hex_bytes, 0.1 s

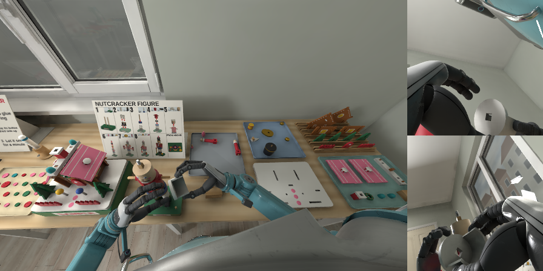R -62 395 161, -89 -1 -45, -34 -65 69, 51, tips 15 13 124, 24 79 126, 6 78 125. L -117 395 129, 89 1 45, 0 100 0, 72, tips 15 -3 124, 24 -90 126, 7 -90 126. Base. Head -16 48. Camera 624, 0 74 67, 100 0 0

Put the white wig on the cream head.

800800800800800800A068008008008008008008008008007FA7FE83681981D7D4404800800800800800800800800800800800800800800
